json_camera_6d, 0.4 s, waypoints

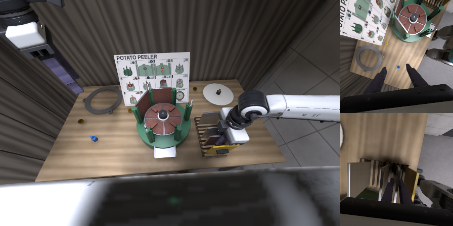R 221 123 519, 0 56 83, 7 83 -56, 18. L -312 -102 375, 0 56 83, 56 69 -46, 70. Base. Head -3 56. Camera 599, 0 -56 -83
{"right": {"position": [0.221, 0.123, 0.519], "rotation": [0.998, -0.058, 0.035, 0.068, 0.827, -0.558], "gripper": 0.018}, "left": {"position": [-0.312, -0.102, 0.375], "rotation": [0.832, -0.459, 0.312, 0.555, 0.690, -0.464], "gripper": 0.070}, "base": [0.000, 0.000, 0.000], "head": [-0.052, 0.977]}

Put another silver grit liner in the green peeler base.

{"right": {"position": [0.220, 0.124, 0.520], "rotation": [0.998, -0.057, 0.036, 0.067, 0.828, -0.557], "gripper": 0.000}, "left": {"position": [-0.312, -0.102, 0.375], "rotation": [0.832, -0.459, 0.312, 0.555, 0.691, -0.463], "gripper": 0.070}, "base": [0.000, 0.000, 0.000], "head": [-0.050, 0.976]}
